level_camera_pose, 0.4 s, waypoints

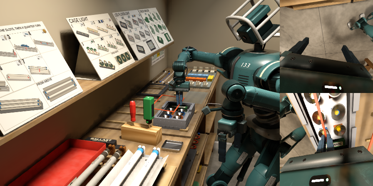R 210 570 1689, 2 100 -1, -94 2 33, 6. L 286 492 945, 1 100 0, 62 0 78, 110. Base. Camera 675, -1 29 96, 100 2 0
R552643672502600499406502533006 L572623486501600500562500578110 B500500500

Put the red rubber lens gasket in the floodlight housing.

R560645662503600498406503533000
